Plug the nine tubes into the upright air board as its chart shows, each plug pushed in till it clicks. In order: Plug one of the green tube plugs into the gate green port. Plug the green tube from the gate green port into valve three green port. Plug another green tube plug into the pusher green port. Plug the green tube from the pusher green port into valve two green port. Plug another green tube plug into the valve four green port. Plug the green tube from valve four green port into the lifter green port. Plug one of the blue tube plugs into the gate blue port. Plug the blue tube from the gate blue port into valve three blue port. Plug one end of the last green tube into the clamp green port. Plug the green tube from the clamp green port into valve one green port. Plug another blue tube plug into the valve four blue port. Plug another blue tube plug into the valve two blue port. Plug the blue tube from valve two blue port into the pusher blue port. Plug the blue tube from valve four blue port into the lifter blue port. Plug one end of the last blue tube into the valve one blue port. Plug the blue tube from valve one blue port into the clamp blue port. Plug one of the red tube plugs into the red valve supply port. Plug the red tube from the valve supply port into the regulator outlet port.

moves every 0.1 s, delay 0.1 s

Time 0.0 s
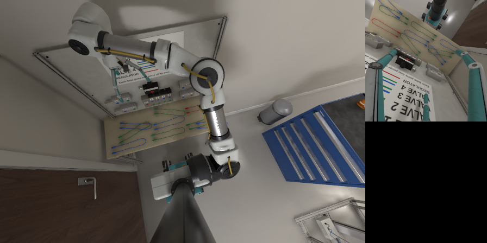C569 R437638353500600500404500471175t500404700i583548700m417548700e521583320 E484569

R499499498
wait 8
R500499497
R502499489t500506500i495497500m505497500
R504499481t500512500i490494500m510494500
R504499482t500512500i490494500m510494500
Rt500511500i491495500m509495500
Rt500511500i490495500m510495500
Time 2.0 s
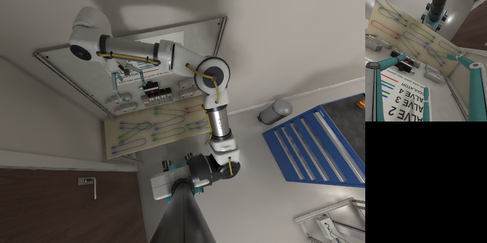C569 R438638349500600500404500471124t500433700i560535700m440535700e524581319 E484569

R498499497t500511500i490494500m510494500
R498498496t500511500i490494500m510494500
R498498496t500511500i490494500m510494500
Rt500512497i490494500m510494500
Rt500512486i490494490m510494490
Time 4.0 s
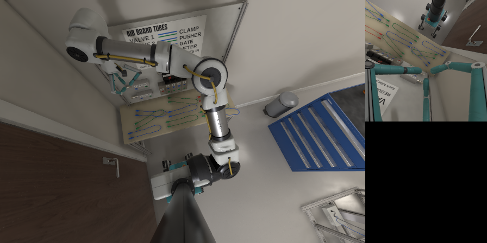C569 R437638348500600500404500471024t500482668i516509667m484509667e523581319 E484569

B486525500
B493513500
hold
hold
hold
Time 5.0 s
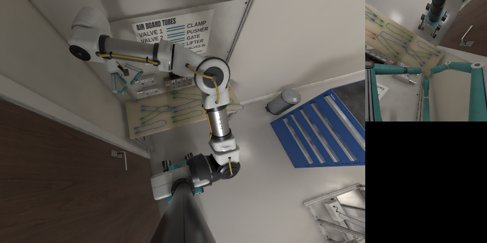C569 R438638348500600500404500471024t500482668i516509667m484509667e523581319 E484569

hold
hold
hold
R500500501502500500500
R501501506505501500500
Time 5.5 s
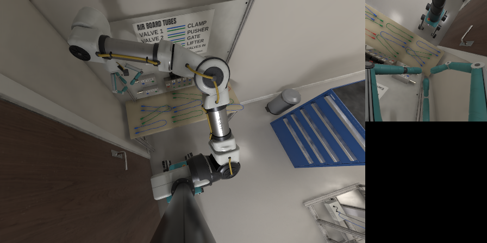C569 R438638348500600500404500471024t500482668i516509667m484509667e524581319 E484569

R503503514511502500500
R504504523517502501500
R506505531523502502500
R507504536527500503500e523491496
R507502537530498504500e527490495
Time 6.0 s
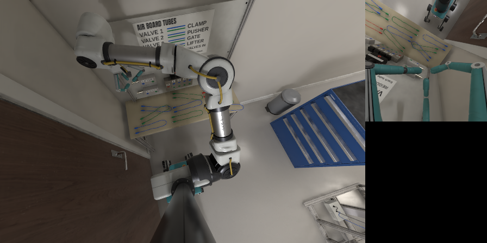C569 R439640356499599516404503474024t500482668i516509667m484509667e527579318 E484569

R506500533532494505500
R504500526532490506500
R501501515530485506500
R498504503526482506500e534490490
R497507492521479505500e533491489
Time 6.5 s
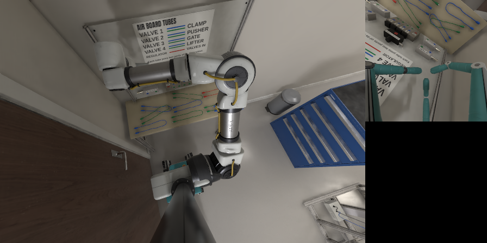C569 R441639372489583555406509468024t500482668i516509667m484509667e539574315 E484569

R496512481517478504500e531492489
R497515473513479503500e528494490
R497517470509481502500e525495492
R498516471505484501500e520497494
R499512477503488501500e516498497
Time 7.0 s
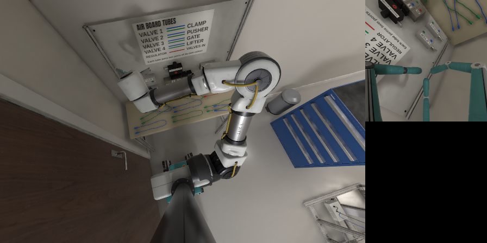C569 R438643367466566567418514445024t500482668i516509667m484509667e550570310 E484569

R499508484501492500500e511500499
Re507500500
hold
hold
hold
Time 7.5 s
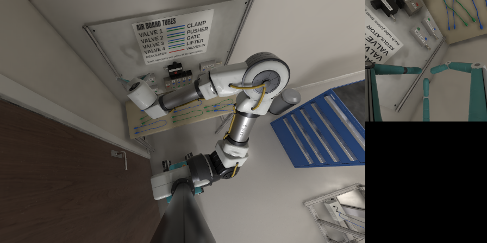C569 R437647361458564564424515436024t500482668i516509667m484509667e554570309 E484569

hold
hold
R499499499
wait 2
R499499499
R497497501501498501500
R493493503502495503500e509504505
R489489506503490505500e515506508
R485485507504485507500e521509510
R484482507506479508500e527512514
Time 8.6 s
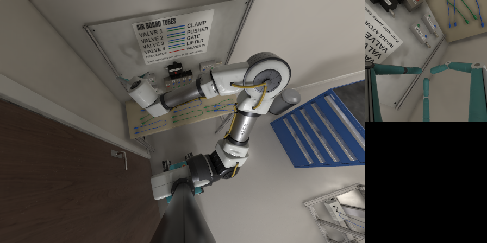C569 R436645362454562563427514433024t500482668i516509667m484509667e556571310 E484569

R485482506508475508500e532516516
R489485502509471508500e537520518
R495491496510469506500e540524519
R503499490511467504500e542526519
R511508484511466501500e542528518
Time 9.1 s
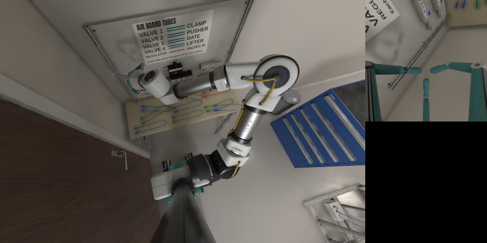C569 R429638364428550549452516413024t500482668i516509667m484509667e567576316 E484569

R518519479510467498500e541529516
R524527476509469496500e539529514
R528533475508471495500e535527511
R529534476507475494500e530524508
R526531479505479494500e524520505
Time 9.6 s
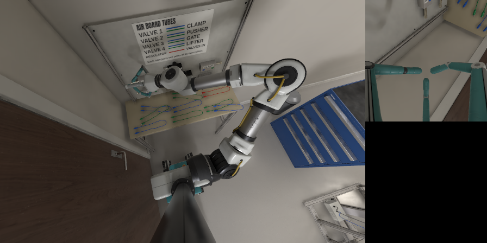C569 R435645354414547520494529405024t500482668i516509667m484509667e583587321 E484569

R521526483503485494500e517514503
R513518488502490496500e511509501
R506509493e507505501
Re504503500
R499500498500499499500
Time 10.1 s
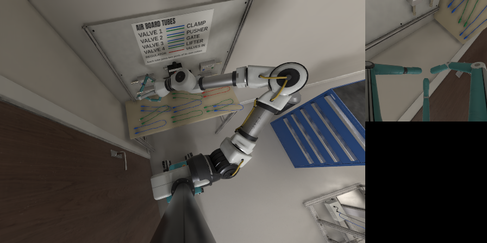C569 R443655347414551504516534407024t500482668i516509667m484509667e589592323 E484569

R499499499
hold
hold
R499498497
R498497493500498500500
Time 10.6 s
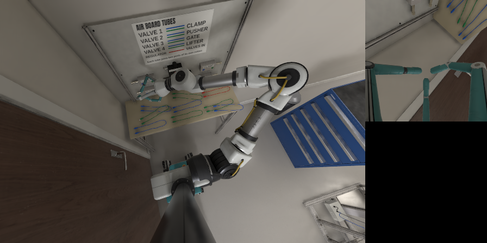C569 R443656347415552503517534407024t500482668i516509667m484509667e588592323 E484569

R497494485501493500500e505507504
R497491476501488500500e506511507
R500489468502483499500e508514508
R505490463503479496500e508516509
R513494462504477493500e509519510
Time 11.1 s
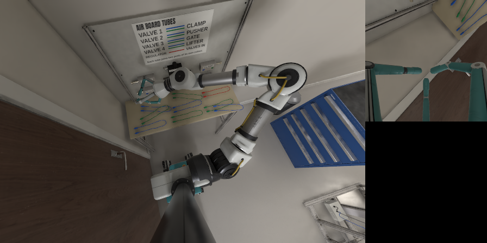C569 R443653339415552492530535411024t500482668i516509667m484509667e589594324 E484569

R523500467506476489500e510522511
R533508477508478485500e511524512
R544514492511481480500e512525512
R553520509514487476500e512525511
R560522528516493473500e512525510
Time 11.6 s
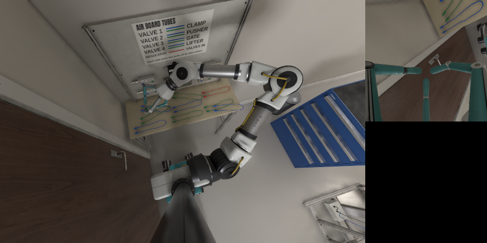C569 R456656328431568475561535429024t500482668i516509667m484509667e593601328 E484569

R565522545517500471500e511523508
R569518557517507471500e510523507
R570512563516513471500e510521506
R569506563515517474500e509519504
R565500558514519477500e508516503
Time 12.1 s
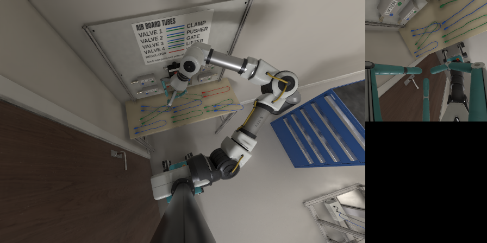C569 R485666349462592496569526433024t500482668i516509667m484509667e597611331 E484569

R557497549512519480500e507513502
R547495537509517484500e505510502
R534495526507513489500e504507501
R520496514504508493500
hold
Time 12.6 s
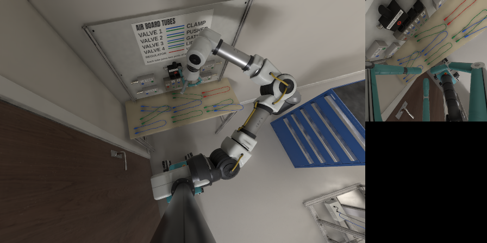C569 R507665369485598515557521421024t500482668i516509667m484509667e600616332 E484569

hold
hold
hold
R499500498
R499503498e502514503
R499509499e501525507
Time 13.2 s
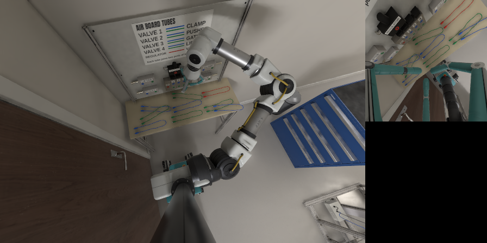C569 R509665370488598517556521420024t500482668i516509667m484509667e599616332 E484569

R499516499e501536509
R499523500e501541509
R499529499e501545509
R499534499e501548510
R499531499e501544509
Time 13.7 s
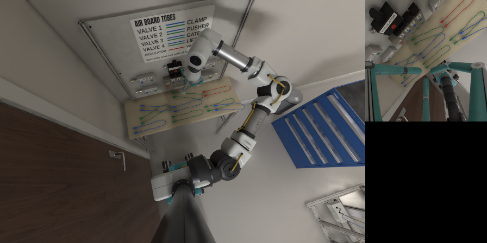C569 R509666368488598517556521420024t500482668i516509667m484509667e599622334 E484569

R499527499e501538507
R499524498e501535506
R499524498e500534506
R499524499e500535506
R499525499e500537507
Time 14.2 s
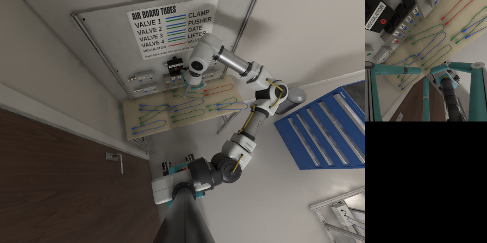C569 R511668364488598517556521420024t500482668i516509667m484509667e600627333 E484569

R499527499499500500500e500539508
R499528499e500539508
R499528499e500540509
R499528499e500539509
R499526498e500536508
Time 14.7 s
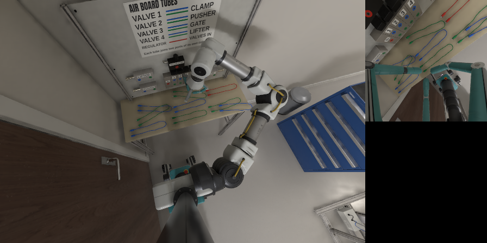C569 R513668356488598516556520420024t500482668i516509667m484509667e602630329 E484569

R499525499e500536509
R499526499e500538510
R499528499e499541511
R499525498e499536510
R500522498e499535510
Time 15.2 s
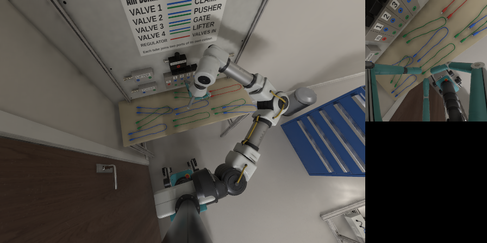C569 R516668346488598516556520420024t500482668i516509667m484509667e604634323 E484569

R499521497e499535511
R499520498e497537513
R499516498e496534513
R500508497501500500500e496527510
hold
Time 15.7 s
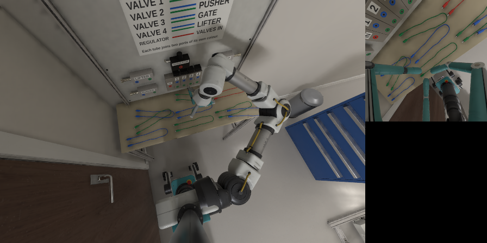C569 R520665333487598516556520420024t500482668i516509667m484509667e606636315 E484569

hold
hold
hold
hold
hold
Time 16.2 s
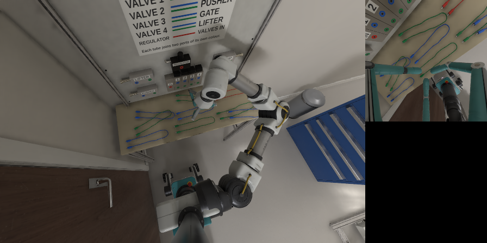C569 R521664331487598517556521420024t500482668i516509667m484509667e606637315 E484569

E500499
E500485
E499461
E498441
E498439
E499458
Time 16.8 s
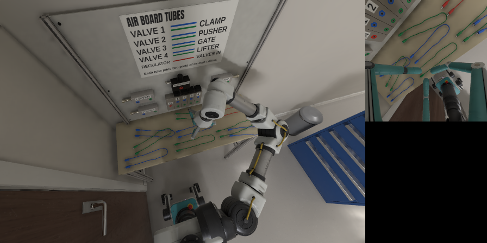C560 R520666328487598517557521420024t500482668i516509667m484509667e605640312 E484560

hold
hold
hold
hold
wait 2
R512513511498497498500t500503500i497498500m503498500e518503489
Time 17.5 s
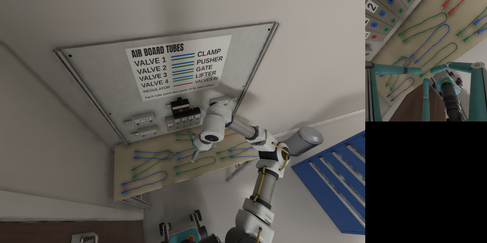C553 R520668326487598517557521420024t500482668i516509667m484509667e605642311 E484553

R525528523497495497500t500505500i496497500m504498500e530504480
R537540533495494496500t500505500i496498500m504498500e536510476
R541544536495493496500t500504498i495497498m505497498e532515478
R541545537495493495500t500501500i499500500m501499500
R540546537495493495500
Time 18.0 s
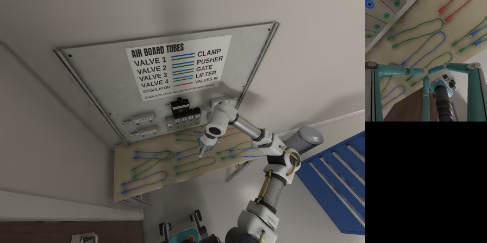C553 R532681337491599510563514424011t500488667i510506667m490506667e614644305 E484553

R540545537495493495500
R540545537495493495500
R541545537496493494500
R538543535496494495500
R528530525498496496500
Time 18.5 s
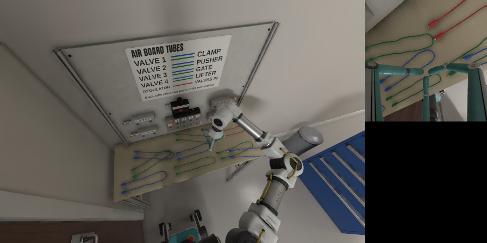C553 R549700352497600502571503430013t500487667i511506667m489506667e620651301 E484553

R515516513
R505504503
hold
hold
R500510499
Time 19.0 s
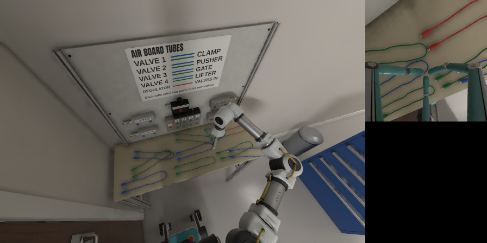C553 R554706357500600500573500432013t500487667i511506667m489506667e620654301 E484553

R500521499t500503498i497498498m503498498
R500528499t500501500i500499500m501500500
R500528499t500502499i497498499m503499499
R500524499500499500500t500499501i501500501m499501501
R500520499
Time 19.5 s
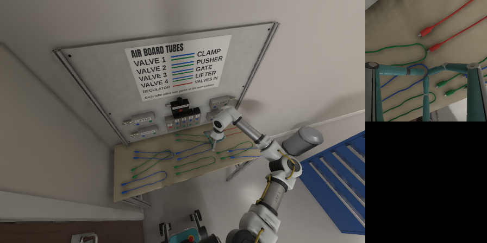C553 R555715357500600500573500432008t500489667i509505666m491505667e621656300 E484553

R499515499i501501501
R499511499
hold
R501502499
R508500501
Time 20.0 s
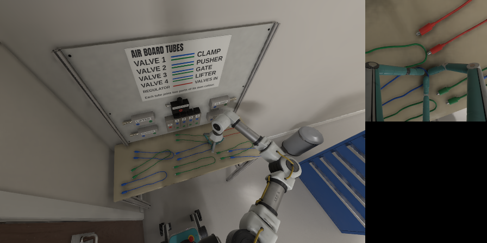C553 R555721357500600500574500432011t500488667i510506667m490506667e622658299 E484553

R518500503m500500501
R527500505
R531500505
R524500504m500501502
hold
